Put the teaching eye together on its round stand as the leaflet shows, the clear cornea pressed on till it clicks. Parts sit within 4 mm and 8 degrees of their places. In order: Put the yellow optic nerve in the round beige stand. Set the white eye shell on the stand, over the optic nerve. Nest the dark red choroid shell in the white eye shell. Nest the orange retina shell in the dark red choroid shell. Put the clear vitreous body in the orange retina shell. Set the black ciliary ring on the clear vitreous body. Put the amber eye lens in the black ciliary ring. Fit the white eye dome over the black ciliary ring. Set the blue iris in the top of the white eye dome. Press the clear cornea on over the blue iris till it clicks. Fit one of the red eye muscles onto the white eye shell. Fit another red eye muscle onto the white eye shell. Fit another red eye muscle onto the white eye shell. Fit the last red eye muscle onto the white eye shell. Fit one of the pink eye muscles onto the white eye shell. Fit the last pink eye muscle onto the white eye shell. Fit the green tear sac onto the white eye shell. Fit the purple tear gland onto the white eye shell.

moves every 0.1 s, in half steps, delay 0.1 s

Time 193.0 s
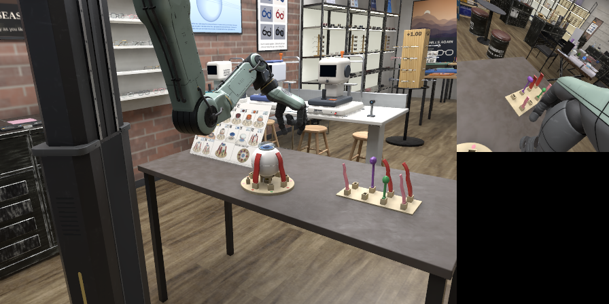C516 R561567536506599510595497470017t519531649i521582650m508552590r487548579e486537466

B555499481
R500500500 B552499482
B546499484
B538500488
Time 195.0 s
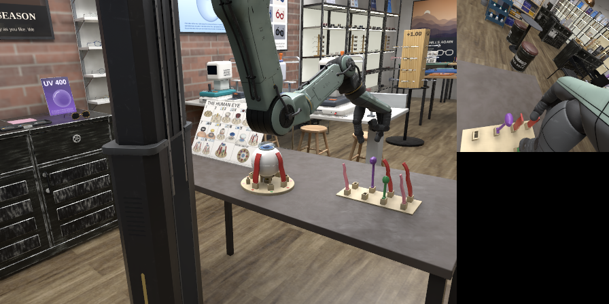C516 R616573521502600497598499520021t519528649i520584650m508552590r487548579e525536456

R533516500493466497500
R533516500493466496500
R533518500493464496500
R531518501495464495500
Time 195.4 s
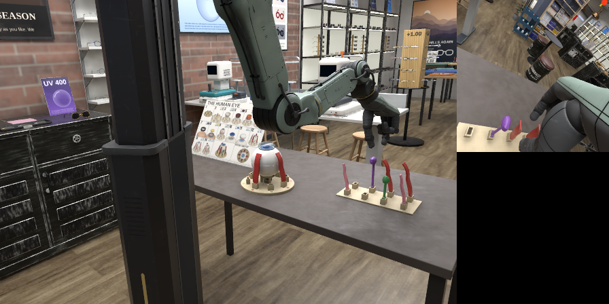C516 R623576521505600493590499543021t519528649i520584650m508552590r487548579e529535456

R531518501495466495500
R527518500495466495500
R520522499495470495500
R512528499497480497500
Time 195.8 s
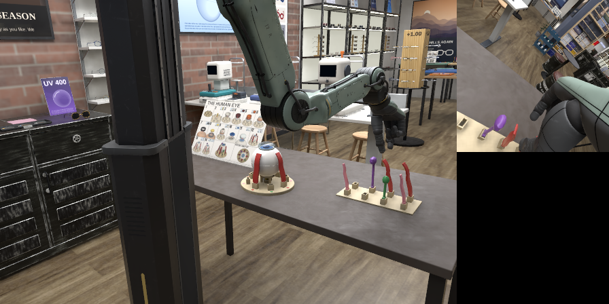C516 R630581521511599489573499568021t519528649i520584650m508552590r487548579e535533456

R504534499500488498500
R500542500
R500546500
R500544500
